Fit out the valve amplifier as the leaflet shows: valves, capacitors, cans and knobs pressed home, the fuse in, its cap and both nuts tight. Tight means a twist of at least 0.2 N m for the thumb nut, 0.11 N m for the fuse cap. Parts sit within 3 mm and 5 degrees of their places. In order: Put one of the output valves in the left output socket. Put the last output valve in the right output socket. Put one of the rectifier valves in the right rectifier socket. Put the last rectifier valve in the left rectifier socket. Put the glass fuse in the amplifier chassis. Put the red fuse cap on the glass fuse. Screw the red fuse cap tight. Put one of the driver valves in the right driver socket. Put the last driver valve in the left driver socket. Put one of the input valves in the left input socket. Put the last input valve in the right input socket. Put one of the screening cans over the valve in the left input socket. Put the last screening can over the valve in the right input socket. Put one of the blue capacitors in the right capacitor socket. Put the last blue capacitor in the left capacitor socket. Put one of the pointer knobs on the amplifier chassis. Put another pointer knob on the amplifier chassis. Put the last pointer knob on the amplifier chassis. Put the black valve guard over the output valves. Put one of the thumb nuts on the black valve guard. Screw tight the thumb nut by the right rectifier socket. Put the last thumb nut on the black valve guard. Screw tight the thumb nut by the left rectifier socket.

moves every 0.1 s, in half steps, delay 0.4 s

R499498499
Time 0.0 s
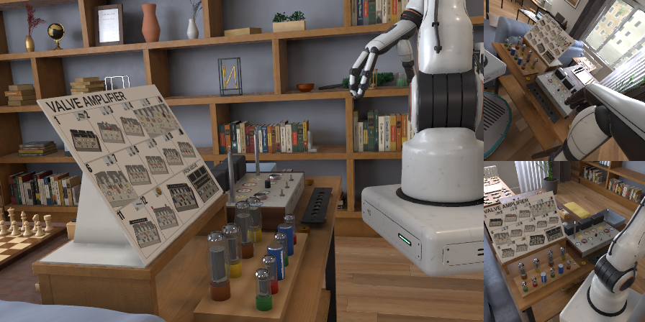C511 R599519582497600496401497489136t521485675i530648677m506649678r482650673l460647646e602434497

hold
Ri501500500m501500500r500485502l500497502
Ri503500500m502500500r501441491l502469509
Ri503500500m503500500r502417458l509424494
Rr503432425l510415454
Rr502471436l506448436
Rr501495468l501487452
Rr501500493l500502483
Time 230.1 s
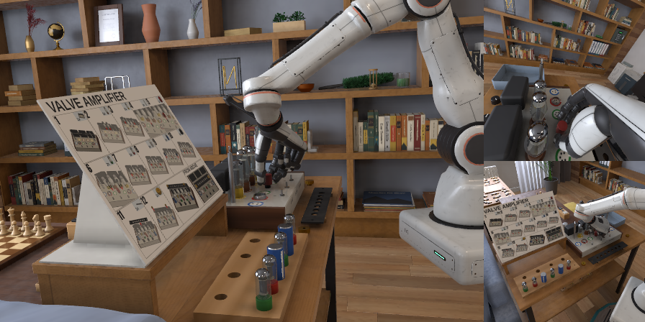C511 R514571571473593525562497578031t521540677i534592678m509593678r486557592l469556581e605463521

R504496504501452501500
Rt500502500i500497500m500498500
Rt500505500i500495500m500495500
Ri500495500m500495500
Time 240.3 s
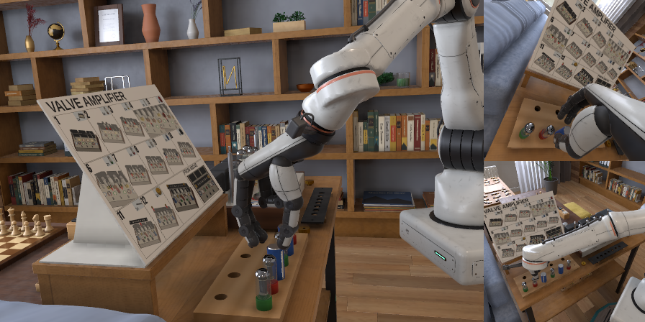C511 R504567439495600499422497563032t521540676i534593678m509593678r486557593l470556584e604467494

R512500541
R512500541
R510500542
R510500542
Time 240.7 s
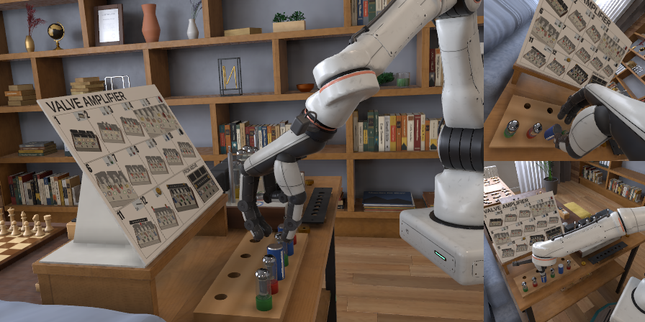C511 R507567449495600499422497563032t521540676i534593678m509593678r486557593l470556584e608464499

R510500539
R512500541
R512500541
R512500541
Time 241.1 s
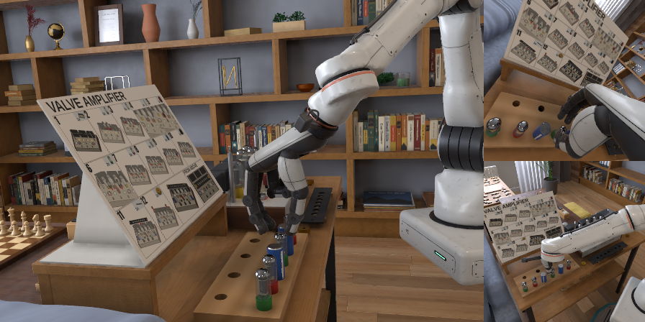C511 R509568457495600499422497563032t521540676i534593678m509593678r486557593l470556584e612462504

R512502541
R510508536
R509514532
R505520518
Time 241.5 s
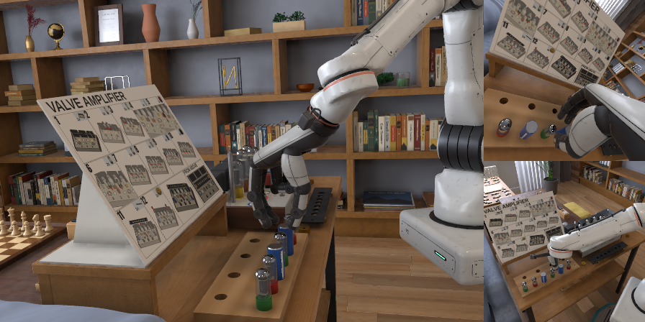C511 R511568466495600499422497563032t521540676i534593678m509593678r486557593l470556584e617461509

R503524506
R501522501
R501514501
hold
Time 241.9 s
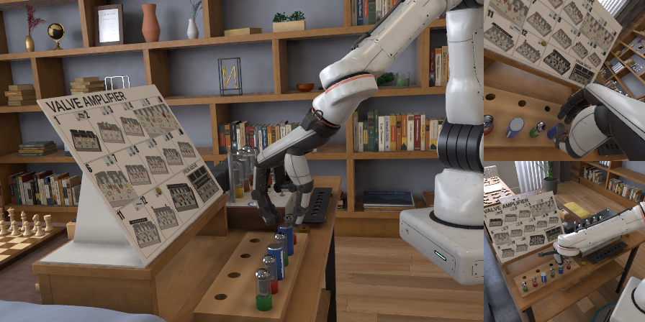C511 R513570474495600499422497563032t521540676i534593678m509593678r486557593l470556584e620460513

hold
hold
Rt500504500i500493499m500495500
hold
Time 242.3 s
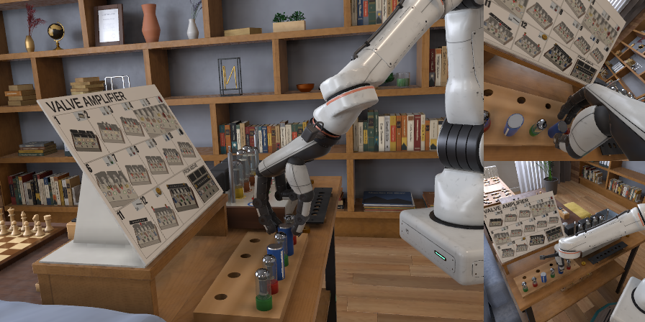C511 R514574474495600499422497563032t521540676i534593678m509593678r486557593l470556584e619460512

Rt500504500i500494500m500495500
Rt500499500i499501500m500495500
Rm500495500
Rt501506499i499496499m500498499
Rt502519496i499490498m500495497r499501497l500501497
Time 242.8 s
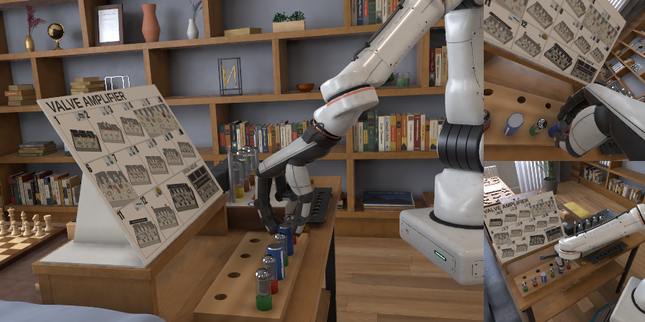C511 R514575474495600499422497563025t521542676i534588678m509589678r486557593l470556584e619460511

Rt502520495m500495497r499500496l501500496
R500500503t502519494i499490497m500492496r500500496l501501496
Rt501509497i499495498m500496498r500500499l501500500
Rt500499500i499500500m500499500r500500503l500500502
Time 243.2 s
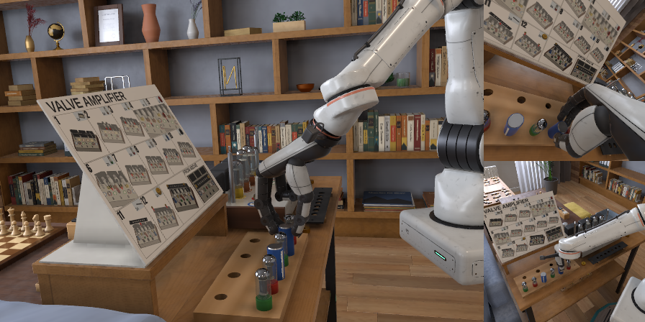C511 R514575474495600499422497563024t521541677i533588678m509586678r486557593l470556584e619460511

Rt500498500i499501500m500501500r500500503
Rt500498500i500502500m500502500l500500502
Rt500498500i500502500m500503500
Rt500498500i500503500m500503500
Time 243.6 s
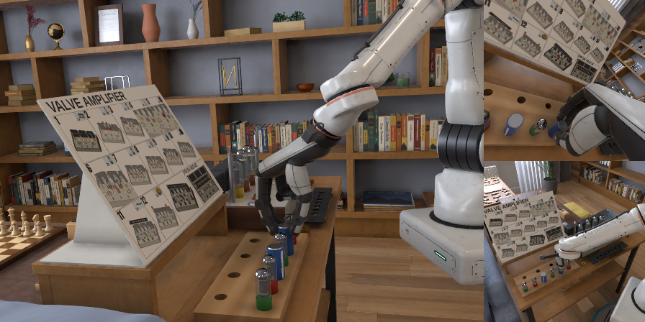C511 R514575474495600499422497563021t521544676i534587678m509586678r486557589l470556580e619460512

Rt500495500i500507500m500507500r500500501
Rt500496500l500499501
Rt500498500r500500501
hold
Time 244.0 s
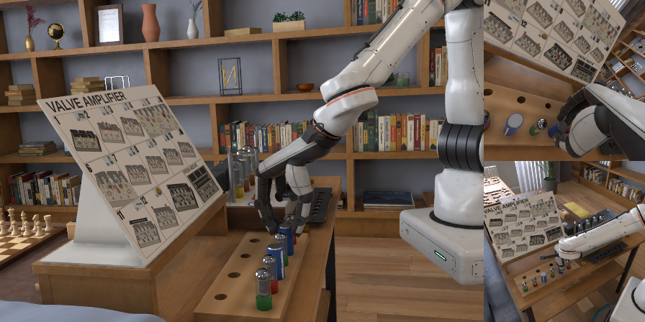C511 R514575475495600499422497563026t521541676i534588678m509588678r486557592l470556583e619460511

hold
hold
hold
hold
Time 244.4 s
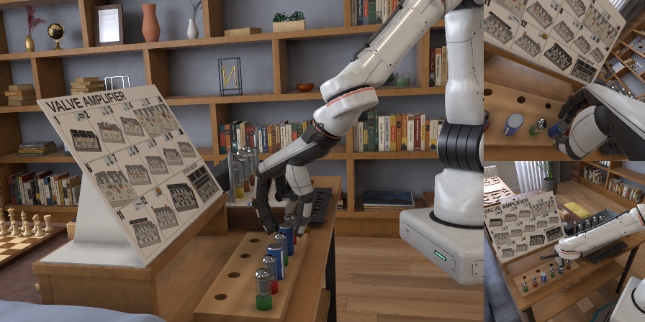C511 R514575475495600499422497563037t521537676i534596678m509595678r486557593l470555584e618460511

R501478501500494500500
R501458501500486500500
R500448500499476501500
R499454499499468501500
R500470500496466502500
R500486497496466502500t500501500
R500492497496466502500
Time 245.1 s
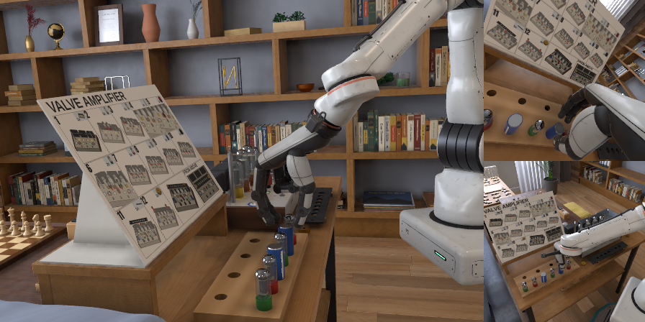C511 R514569474495600499418497557037t521537676i534596678m509595678r486557593l470555584e621460514

R500494497493464502500
R500496497493466502500
R500498497494466500500
R498496496494466500500
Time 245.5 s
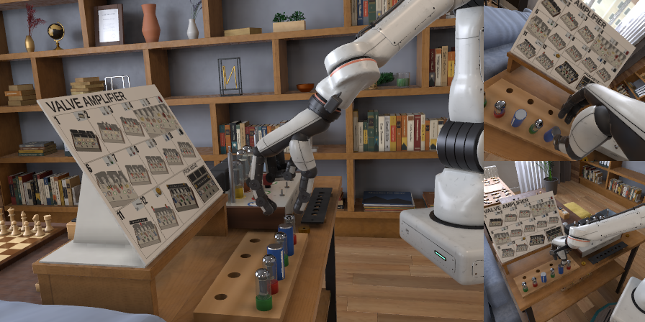C511 R514564473495600496407497536037t521537676i534596678m509595678r486557593l470555584e629459519

R499498499493466502500i500499500
R499500499493468502500
R497498497494468500500
R497498497494470500500
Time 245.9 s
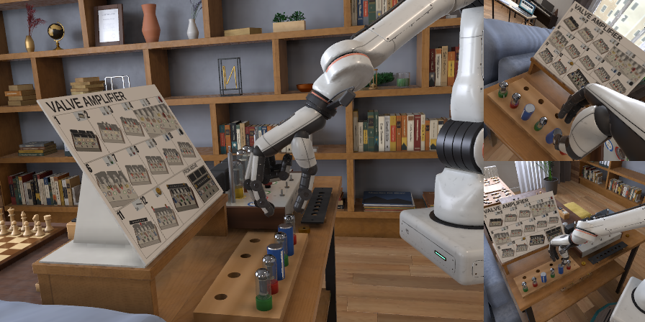C511 R514563470497600491400498506037t521538676i534596678m509595678r486557593l470555584e634460522

R497498497494470500500
R500500497494470497500
R498500496494468497500
R497500494494466497500t500501500i500499500m500499500
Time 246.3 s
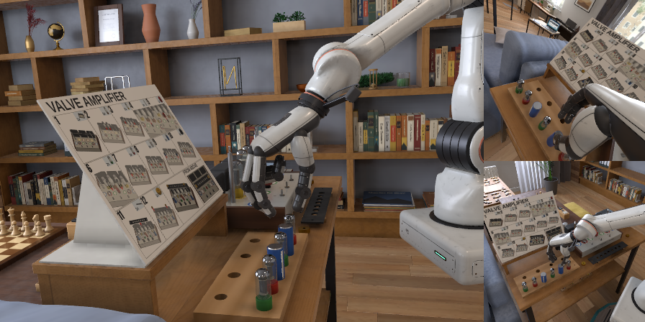C511 R514563469499599487402497481036t521538676i534595678m509595678r486557593l470555584e635460522

R497500494494466497500t501505499i500497499m500498499r500500498l501501499
R498502496493466496500t500501500i500499500m500499500r500500501l501500500
R497500494493466496500i500501500l500500501
R497500494496464496500
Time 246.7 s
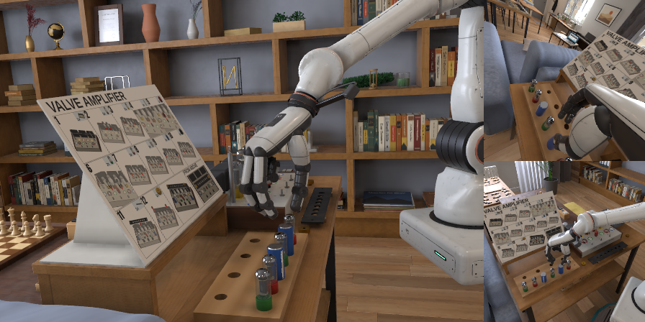C511 R514563468503599485409497458036t521538676i534595678m509595678r486557593l470555584e632460520

R498500493496464496500
R498500493494466495500
R498502496495466493500i500499500
R498502496497466494500
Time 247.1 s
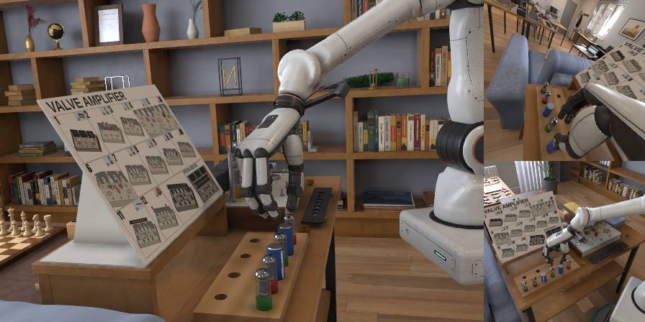C511 R514563466509598483424496435033t521539676i534594678m509594678r486557594l470555585e625460518

R497502494497466494500
R498500493497466494500
R498502493497466494500
R498502493498466496500t500501500
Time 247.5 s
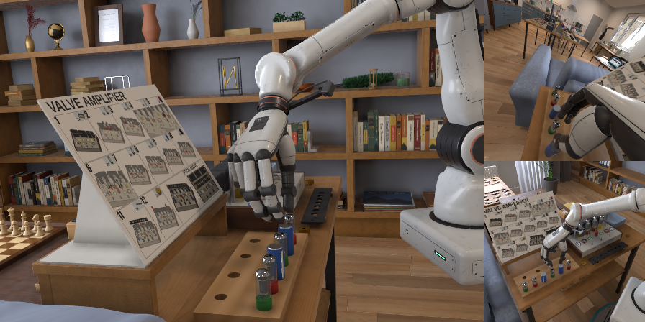C511 R514563465516597484441496419034t521539676i534594678m509594678r486557594l469555585e614461517

R498502496500464494500t500505499i500498499m500498499r500500497l501500498
R500502494500464494500t500501500i500499500m500499500r500500499l501500500
R498502493498466493500t500499500i500501500
R498502493500466494500i500501501r500500501l500500501
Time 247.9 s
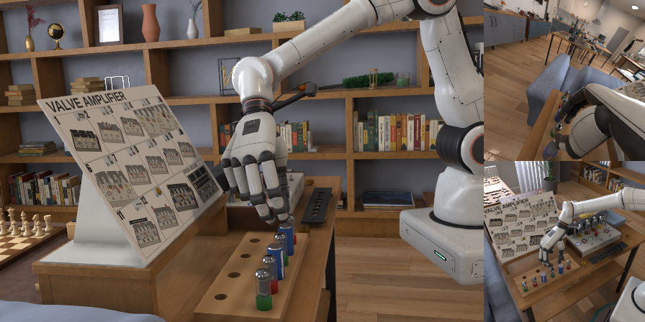C511 R515563463523597489468496405033t521539676i534593678m509594678r486557594l470555585e602464516

R498502493500466494500
R500502492501466493500t500501500
R500502492503466494500t500500501
R501502493503464494500
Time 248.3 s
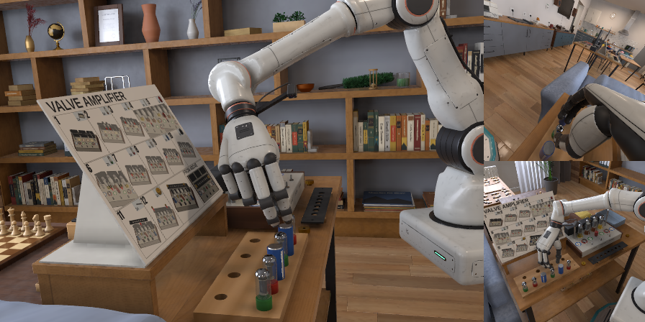C511 R515564463528596495495496400032t521540676i534593678m509593678r486557593l470555585e591468514

R501500493503464494500
R500502492503466494500
R500502492503466494500
R500502494503466494500
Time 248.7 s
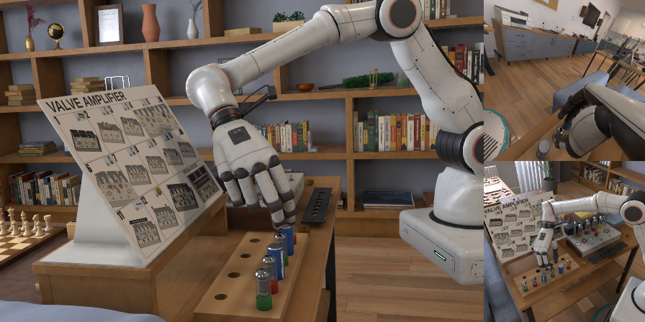C511 R515564462531595504522497402032t521540677i534593678m509593678r486557593l470555585e581474510

R500502494503470497500
R501500496503476497500
R503500497503482497500
R501500499503490497500
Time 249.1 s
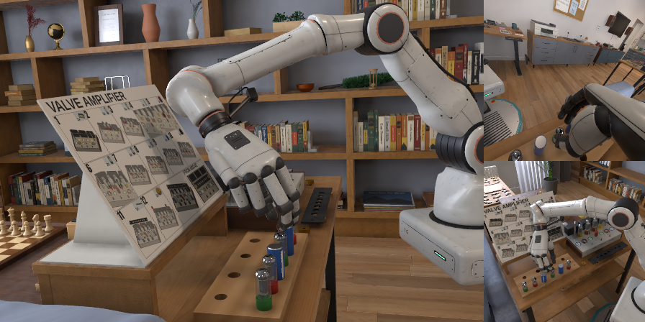C511 R515565461532594514547497412032t521540677i534593678m509593678r486557593l470555585e572481505

R503498500501496499500
hold
hold
hold
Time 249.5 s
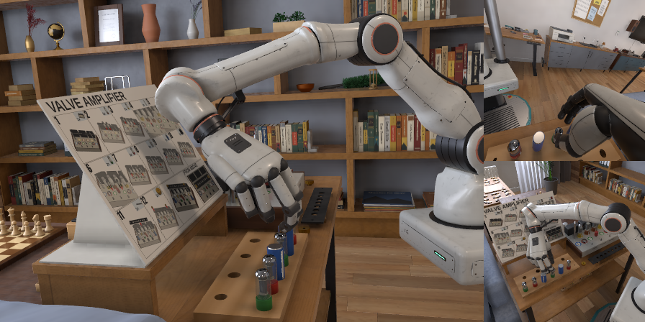C511 R515565461531593520561497421032t521540677i534593678m509593678r486557593l470555585e568487501

R503504503496502504500t500501499i500499499m500499500
R504508504491502510500
R507516504489502515500t500501500i500499500m500499500
R506524503488504516500
R504528504
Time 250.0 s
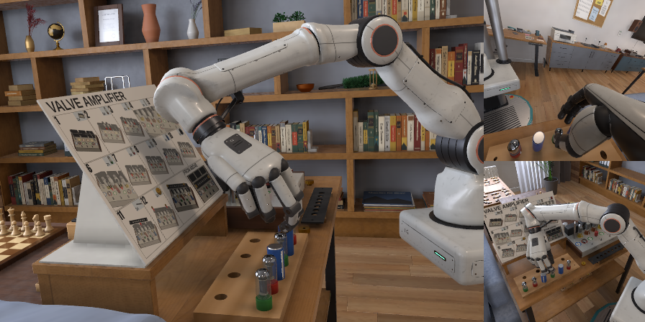C511 R515565461531593520562497421032t521540677i534593678m509593678r486557593l470555585e567487500

R502528504
R501524501499500501500
R501512501
R503502503
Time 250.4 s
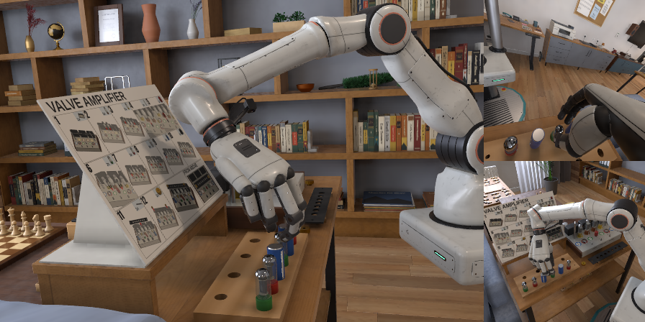C511 R515570461522597513560497420030t521541677i534592678m509592678r486557593l470555585e572482503

R503500503
hold
hold
Rt500505500i500495500m500495500
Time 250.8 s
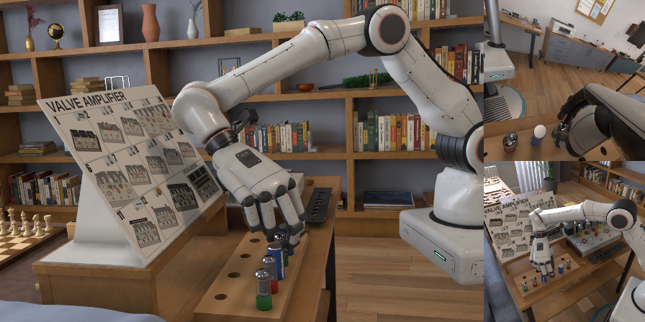C511 R515575461521597512560497420030t521541677i533592678m509592678r486557593l470555585e572482503

hold
Rt500505500i500495500m500495500
Rt500505500i500495500m500495500
Rt500505500i500495500m500495500
Rt500500499i500499500m500499500
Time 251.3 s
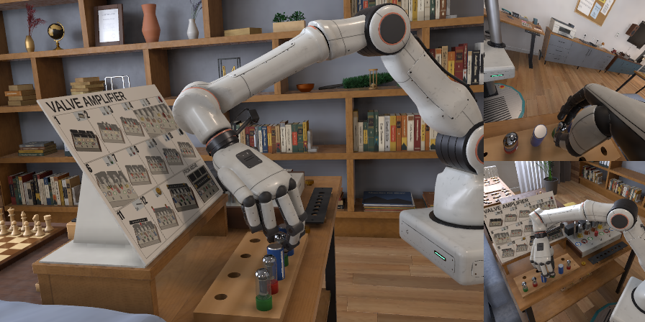C511 R515575461521597512560497420027t521542677i534591678m509591678r486557593l470555585e572482503

Rt501512496i499495498m500496498r500500499l500500498
Rt502523492i498490496m499491495r500500496l501500496
Rt503531489i497486495m499487494
Rr500500496l501501496
